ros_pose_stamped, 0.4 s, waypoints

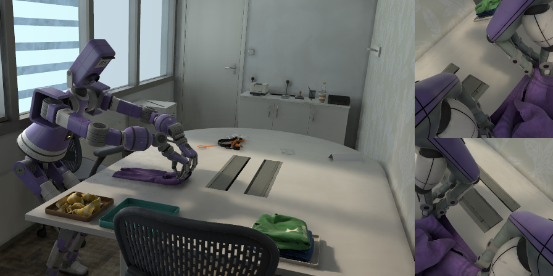R 695 -26 56, 5 2 -100, 93 38 5, 0, tips 14 33 125, 21 48 125, 2 49 126, -13 47 122. L 695 89 53, 5 -2 -100, -93 36 -5, 0, tips 16 -39 125, 22 -51 126, 6 -50 126, -13 -47 122. Base. Camera 1359 -1879 782, -27 93 -26, 95 29 6
right_pose: {position: {x: 0.6946, y: -0.0260, z: 0.0560}, orientation: {x: 0.558, y: 0.829, z: 0.021, w: 0.016}}
right_gripper: {position: 0.0004}
right_thumb: {thumb_x: 0.0144, thumb_y: 0.0332, thumb_z: 0.1247}
right_index: {index_x: 0.0210, index_y: 0.0480, index_z: 0.1249}
right_middle: {middle_x: 0.0017, middle_y: 0.0493, middle_z: 0.1259}
right_ring: {ring_x: -0.0126, ring_y: 0.0471, ring_z: 0.1219}
left_pose: {position: {x: 0.6946, y: 0.0889, z: 0.0532}, orientation: {x: -0.564, y: 0.825, z: -0.020, w: 0.015}}
left_gripper: {position: 0.0000}
left_thumb: {thumb_x: 0.0159, thumb_y: -0.0394, thumb_z: 0.1250}
left_index: {index_x: 0.0216, index_y: -0.0506, index_z: 0.1257}
left_middle: {middle_x: 0.0061, middle_y: -0.0504, middle_z: 0.1261}
left_ring: {ring_x: -0.0126, ring_y: -0.0473, ring_z: 0.1216}
base: {forward: 0.0000, left: 0.0000, turn_left: 0.000}

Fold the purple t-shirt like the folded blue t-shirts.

right_pose: {position: {x: 0.6845, y: -0.0270, z: 0.0660}, orientation: {x: 0.558, y: 0.829, z: 0.022, w: 0.014}}
right_gripper: {position: 0.0000}
right_thumb: {thumb_x: 0.0186, thumb_y: 0.0670, thumb_z: 0.1096}
right_index: {index_x: 0.0187, index_y: 0.0295, index_z: 0.1160}
right_middle: {middle_x: 0.0048, middle_y: 0.0373, middle_z: 0.1198}
right_ring: {ring_x: -0.0126, ring_y: 0.0475, ring_z: 0.1215}
left_pose: {position: {x: 0.6863, y: 0.0885, z: 0.0652}, orientation: {x: -0.563, y: 0.826, z: -0.021, w: 0.014}}
left_thumb: {thumb_x: 0.0183, thumb_y: -0.0702, thumb_z: 0.1104}
left_index: {index_x: 0.0191, index_y: -0.0327, index_z: 0.1180}
left_middle: {middle_x: 0.0052, middle_y: -0.0400, middle_z: 0.1206}
left_ring: {ring_x: -0.0126, ring_y: -0.0472, ring_z: 0.1216}
